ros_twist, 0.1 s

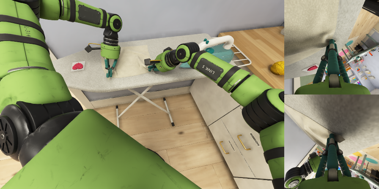R 501 253 896, 7 66 -75, -7 -75 -66, 4. L 344 405 895, -47 -8 -88, -29 -93 24, 4. Camera 106 38 1331, 45 31 -84, 56 -83 0

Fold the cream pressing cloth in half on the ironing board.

right_twist: {linear: {x: 0.000, y: 0.000, z: 0.000}, angular: {x: 0.00, y: 0.00, z: 0.00}}
right_gripper: {position: 0.000}
left_twist: {linear: {x: 0.000, y: 0.000, z: 0.000}, angular: {x: 0.00, y: 0.00, z: 0.00}}
left_gripper: {position: 0.000}
